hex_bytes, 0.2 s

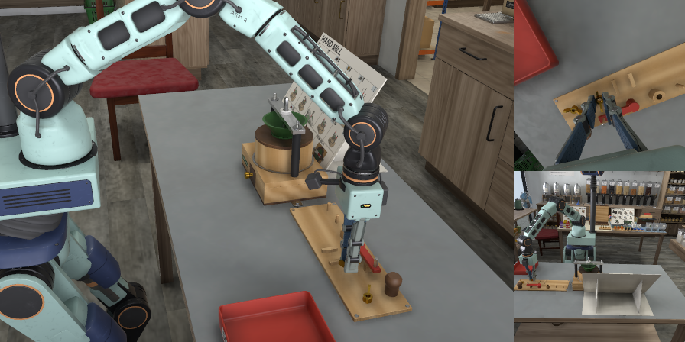R 193 669 849, 0 100 0, -12 0 99, 17. Base. Camera 1521, 1 49 87, 100 -2 0

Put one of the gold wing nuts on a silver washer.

7F79AA6D57FF7F77D5FF6800800800
